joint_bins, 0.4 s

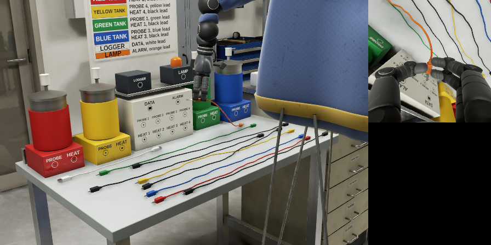R joints 96 58 -113 110 -64 -7 14, 719 -372 190, 13 6 -99, -59 81 -2, 5, tips 0 -15 158, 15 12 160, -15 13 160. Torso joints 863. Base. Camera -270 896 575, 62 -73 -28, -77 -64 -3

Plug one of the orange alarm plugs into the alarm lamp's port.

134 130 136 130 115 129 175 0 128 128 128 128 128 128 128 128 128 128 128 128 128
